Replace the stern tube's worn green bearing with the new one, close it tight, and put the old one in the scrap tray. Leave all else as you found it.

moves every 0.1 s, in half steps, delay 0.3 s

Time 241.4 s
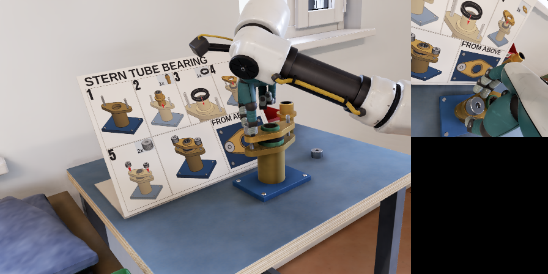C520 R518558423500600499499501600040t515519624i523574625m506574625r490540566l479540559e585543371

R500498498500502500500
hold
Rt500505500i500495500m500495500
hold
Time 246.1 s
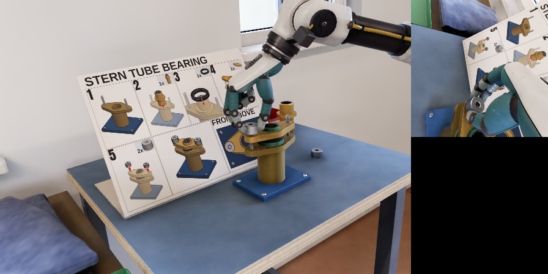C520 R518558422501600500400501497019t516528624i524562625m507563626r490543556l478542551e619526417

R498494502500460500500
R498494502500460500500
R498494502500460500500
R498494502500460500500
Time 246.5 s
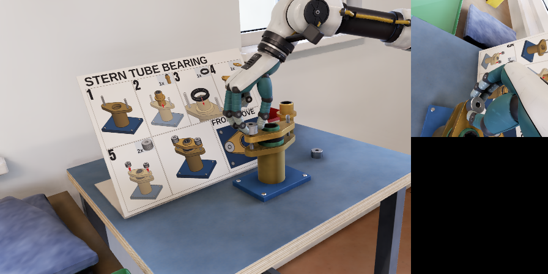C520 R518558422501600500404501472019t516529624i524562625m507564626r490543556l478542551e619520424

R498494500500460500500
R498494500500460500500
R498494500500460500500
R498494500500458500500
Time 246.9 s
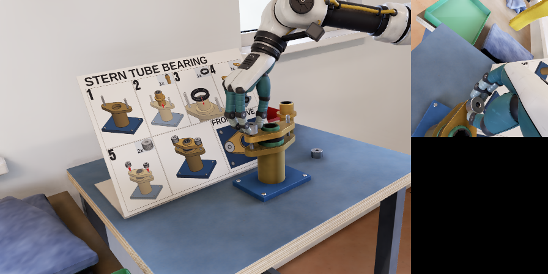C520 R518558422501600500418501443019t516529624i524562625m507564626r490543556l478542551e614518426

R498494500500458498500
R498494500500460498500
R498492500500460500500
R498492500500460500500
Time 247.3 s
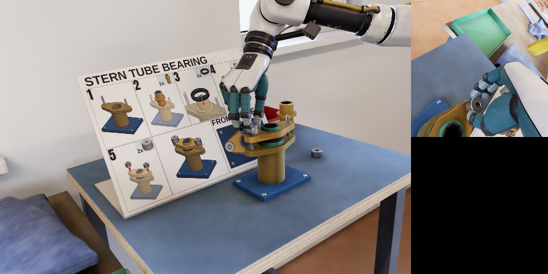C520 R518558422500600500438500421019t516529624i524562625m507564626r490543556l478542551e607519425

R498494500500460500500
R498494500500458498500
R498492500502462498500
R498494500502476500500
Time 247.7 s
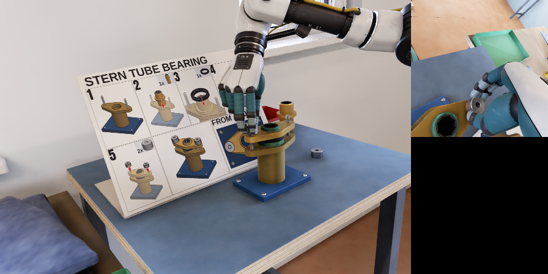C520 R518558422500600500463500407019t516529624i524562626m507564626r490543556l478542551e598521422

R498494500500490500500
hold
hold
Rt498512497i499494498m499493497
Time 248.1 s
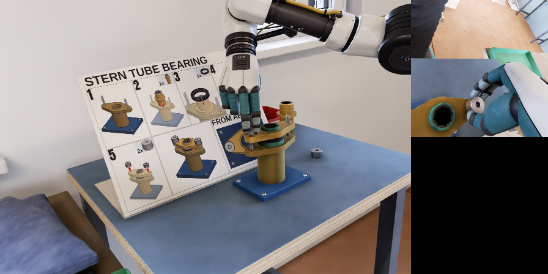C520 R518558422500600500488501401019t516529624i524563626m507564626r490543556l478542551e590523419

Rt499504499i500498499m500498499
Rt500499500i500501500m500501500
Rt500497500i500503500m500503500
Rt500495500i500505500m500505500
Rt499490499i499511499m500510499r500500503l500498504
Rt499493500m500508500r500499504l500499503
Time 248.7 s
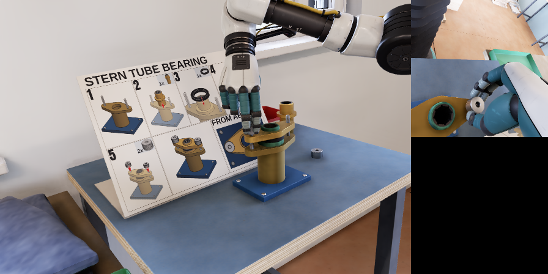C520 R518558423500600500489500401021t516528624i525564626m507565626r490543556l478542551e589523418

Rt499497500i499505500m500504500r500498507l501498505
Rr500499504l500500503
Ri500499500r500501503l500500503
Ri500499500r500500502l500500502
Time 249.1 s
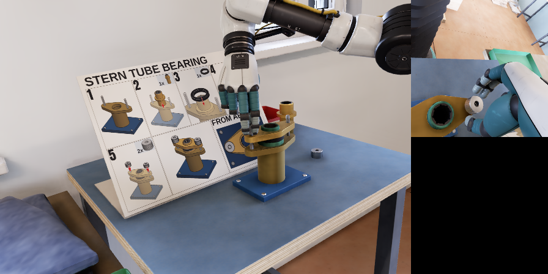C520 R517558423500600500489500401037t516520624i524573625m507573626r490542558l478541553e588523418

Rr500500502
Rl500500501
R501496496500504500500r500499501l501500501
R501496496500516500500r500499501
R502496498502530500500r500499501
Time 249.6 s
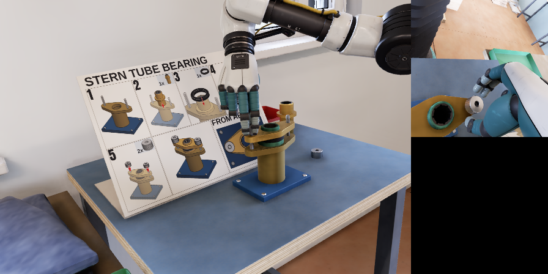C520 R517558423501600500489500401040t515519624i524575625m507575626r490541564l478540558e588523418

R502498498500540500500l500499501
R502498498500540500500
R501498496500540500500
R501496496500540500500
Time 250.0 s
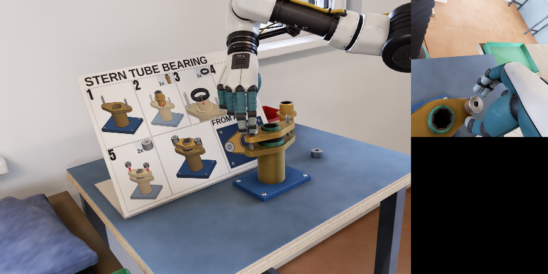C520 R517558423501600501477501403040t515519624i524574625m507575626r490540566l479540559e592522420

R500496498500540500500
R500498498500540502500
R500498498500540502500
R502498498500540500500
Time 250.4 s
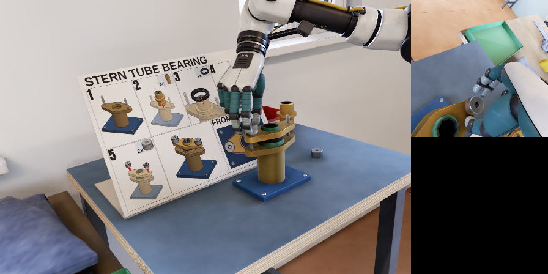C520 R517558422501600500447501415040t515519624i524574625m507575626r490540566l479539560e601521424

R500498498500540500500
R498498498502540500500
R499498496502540500500
R501498496500540500500
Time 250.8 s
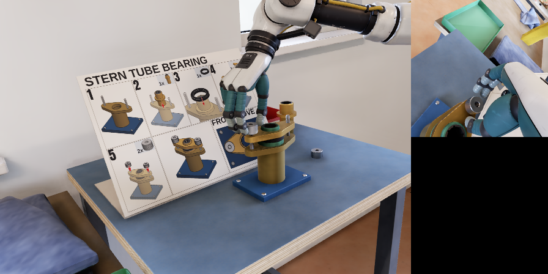C520 R518558423501600500425501434040t515519624i524574625m507575626r490540566l479539560e610518426

R501498496500540500500
R500496498500540500500
R498498498500540500500
R498498498500540500500
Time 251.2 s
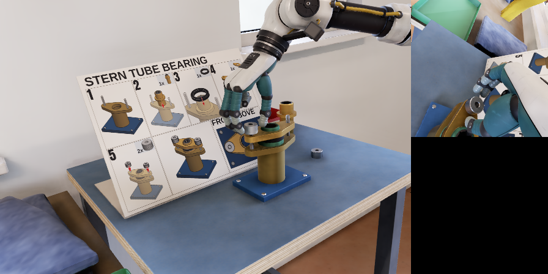C520 R518558423501600500409501459040t515519624i524574625m507575626r490540566l479539560e616518426

R499498496502540500500
R499498496502540500500
R500498498500540500500
R500498498500540500500
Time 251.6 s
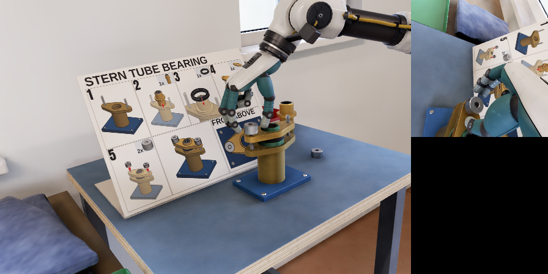C520 R518558423501600499401501487040t515519624i524574625m507575626r490540566l479539560e619522422

R500498498502540498500
R498498498502540498500
R498498498500540500500
R498498498500540500500
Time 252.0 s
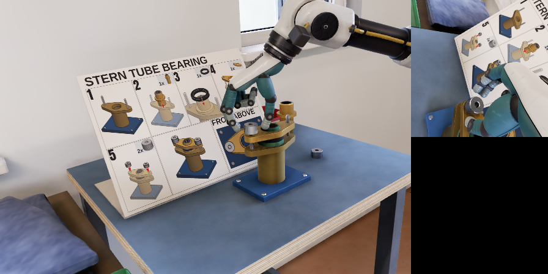C520 R518558422500600499401500516040t515519624i524574625m507575626r490540566l479539560e619529413

R500498498500540498500
R498498498502540498500
R498500498502540500500
R498500498502540500500
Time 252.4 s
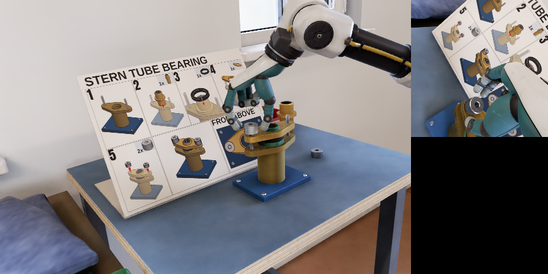C520 R518558422500600499410501544040t515519624i524574625m507575626r490540566l479539560e614537401

R498498498500540498500
R498498498500540498500
R498498498500540500500
R500498498500540500500
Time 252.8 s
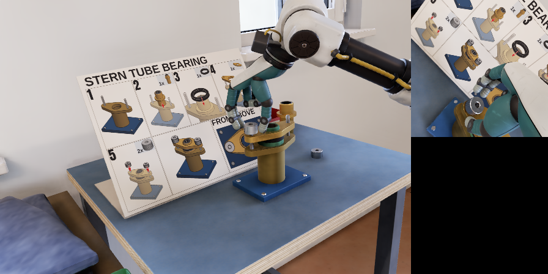C520 R518558422500600499427500568040t515519624i524574625m507575626r490540566l479539560e607543388

R500498498502540498500
R500498498502540498500
R500498498500540500500
R500498498500540500500
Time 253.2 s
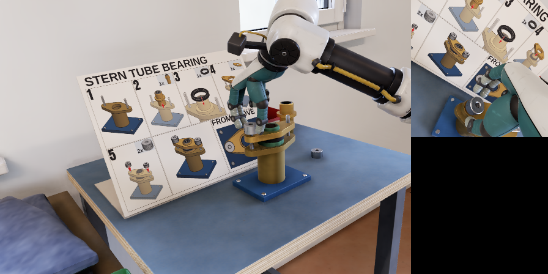C520 R518558422500600498447501585040t515519624i524574625m507575626r490540566l479539560e599544379

R500498498500540500500
R498496498500540498500
R498496498500540498500
R498498498500540500500
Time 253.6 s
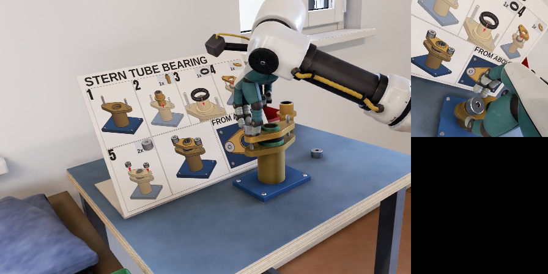C520 R518558422499600499477501597040t515519624i524574625m507575626r490540566l479539560e592544373

R500498498500538500500
R500498498500536500500
R500496498500524500500
hold
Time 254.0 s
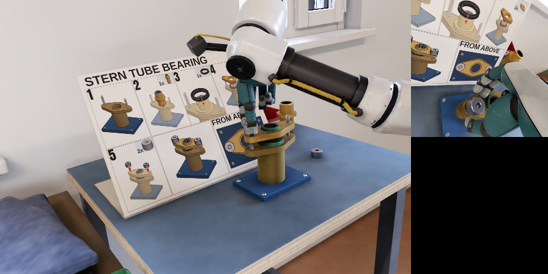C520 R517558422499600499507501600040t515519624i524574625m507575626r490540566l479539560e585543371

hold
hold
Rt500505500i500495500m500494499
hold
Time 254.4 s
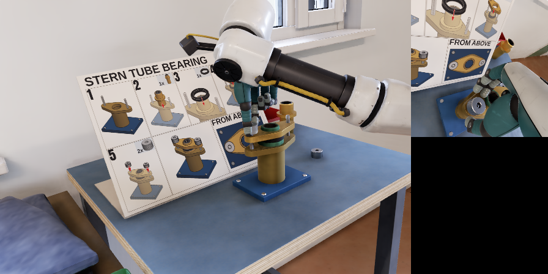C520 R517558422499600499521501598040t515519624i524574625m507575626r490540566l479539560e581541370

Rt500504500i500495500m500494500
Rt500504500i500495500m500495500
Ri500495500m500495500
Rt500504500i500495500m500495500
Rt500504500i500495500m499500500
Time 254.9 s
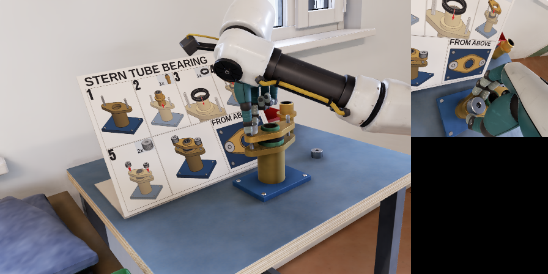C520 R517558422499600499520501598030t515524624i524569625m507569625r490540566l479539560e581541370

Rt499500500i500495500m500501500
Rt500501500i500499500m500498500
Rt500508498i499497499m500494499r500500499l500501499
Rt501514497i499495498m500492498r500500497l501500497
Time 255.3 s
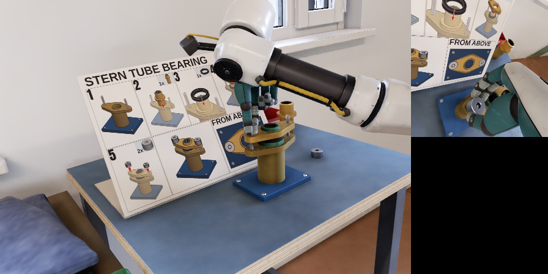C520 R517558423499600499520501598022t515527625i524563626m506566626r490540566l479539560e581541371

Rl501500497
Rt501513497i499494498m500493497r500500497l501501497
Rr500500497l501500497
Rr500500497l500500498
Rr500500497l500500498
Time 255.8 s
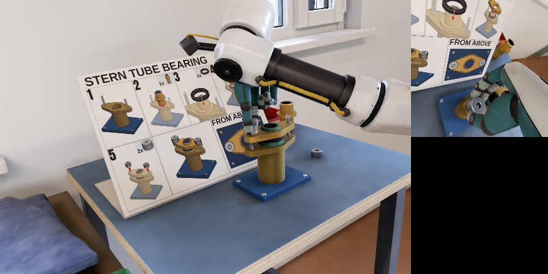C520 R517558422499600499520501598020t515528624i524562625m507564626r490540563l479539557e581541370

hold
R502498498502492500500t501514496i499493498m499492497r500501497l500501498
R502496498502476500500
R502496498500464500500t501515496l500501498
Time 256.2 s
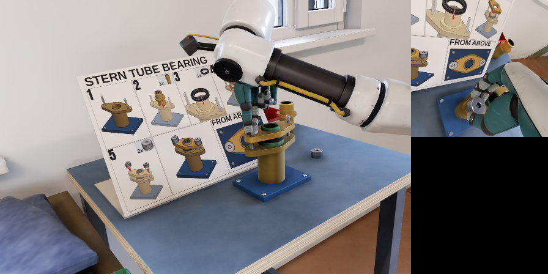C520 R517558423499600499520501598020t515528625i524562625m507564626r490540559l479540554e581541370

R500496498500460500500m500492497r499501499l500501499
R500496498500460500500t500516495
R500496498500460500500t499517495i499492498m500492497r500502499
R500496498500460500500
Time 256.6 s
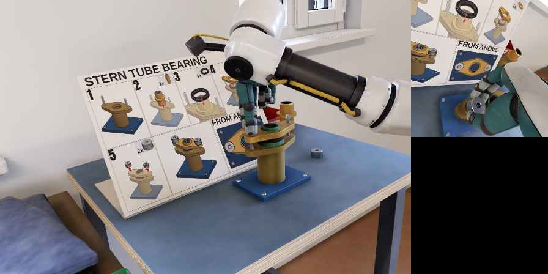C520 R517558423499600499502501600019t517528625i524562625m506563625r490541557l478541552e584542371

R500496498502460500500m500491497
R502496498502458500500
R502496500500458500500
R502496500500460500500
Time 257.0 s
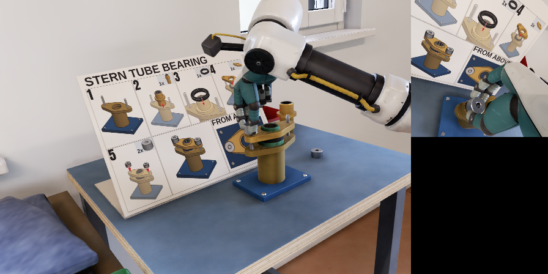C520 R517558422500600499473501596019t517529624i524562625m506563626r490542556l478541551e590544373

R502496498500460500500
R502496498500460502500
R500496500500460502500
R502496500500460500500
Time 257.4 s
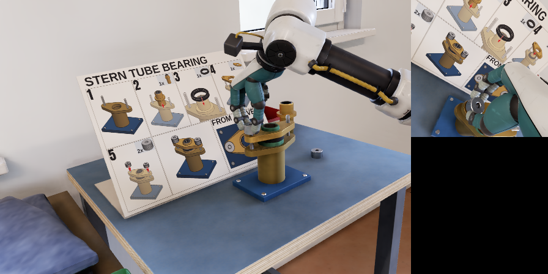C520 R517558422500600499446501584019t517528625i524562626m506563626r490543556l478541551e598544378

R502496500500460500500t498518494i498492497
R500496500500460500500
R500496500500460500500
R500494500500460500500
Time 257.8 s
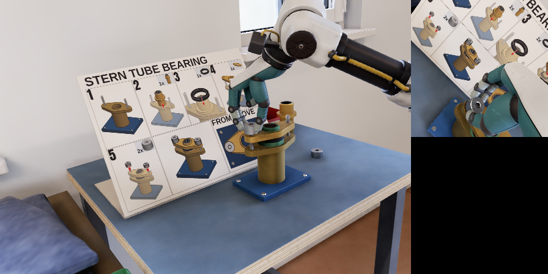C520 R517558422500600499424501565019t517528625i524562626m506563626r490543556l478541551e605543387

R500494500500460500500
R500496500500460500500t497517494
R500494500500460500500
R500494500500460500500
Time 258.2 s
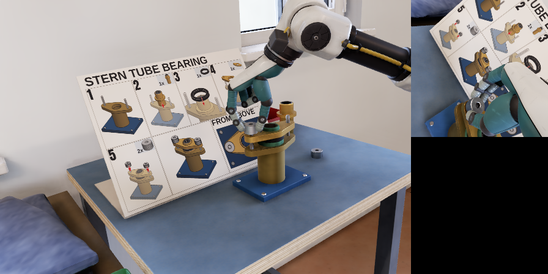C520 R517558422501600500409501540019t517528624i524562625m506563626r490543556l478541551e613539398

R500496500500460500500
R500494500500460500500
R500494500498460500500
R500494502498460500500
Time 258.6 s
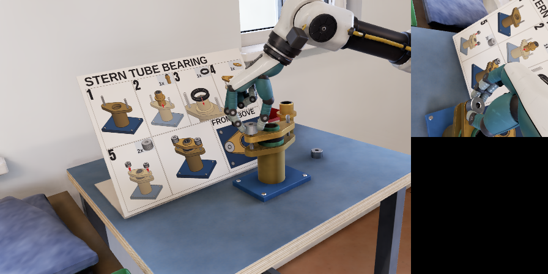C520 R517558422501600500401501512019t517528624i524562625m506563626r490543556l478541551e618531410

R500494502500460500500
R500494502500460500500
R498494502500460500500
R498494502500460500500
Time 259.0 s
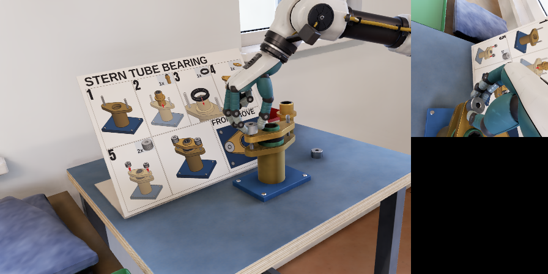C520 R518558422501600499402501483019t516529624i524562625m506563626r490543556l478541551e619523420

R498494502500460500500t497517495m500491496
R498494502500460500500
R498494502500460500500
R498494502500460500500
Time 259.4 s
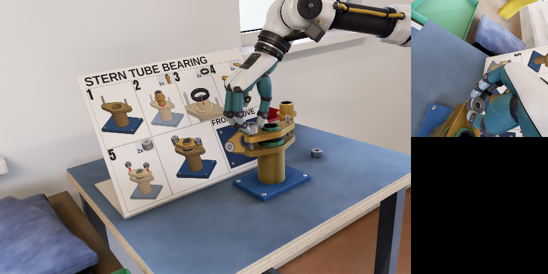C520 R518558422501600500409501458019t516529624i524562625m506564626r490543556l478541551e617518425

R498494502500460500500
R498494502500460500500
R498494502500458500500
R498494500500458500500
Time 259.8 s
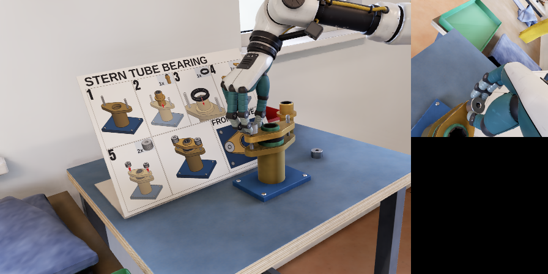C520 R518558422501600500427500431019t515528624i524562625m507564626r490543556l478541551e612518426

R498494500502460500500
R496494499502460498500
R496494499500460498500
R496492499500460500500
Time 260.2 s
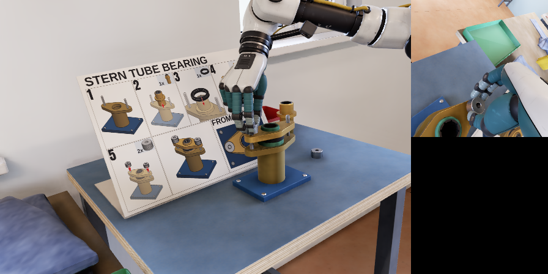C520 R518558422500600500451500413019t515529624i524562625m507564626r490543556l478541551e604520424

R496492499500460500500
R496492499500468500500
R496492499
R496492499502496500500
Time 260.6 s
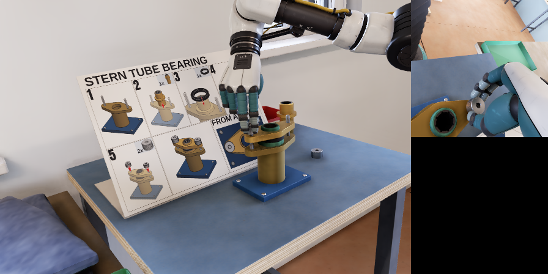C520 R518558422500600500474500403019t515529624i524562625m507564626r490543556l478541551e594522421

hold
hold
Rt499509498i499496499m499495498
Rt500501500i500500501m500499500
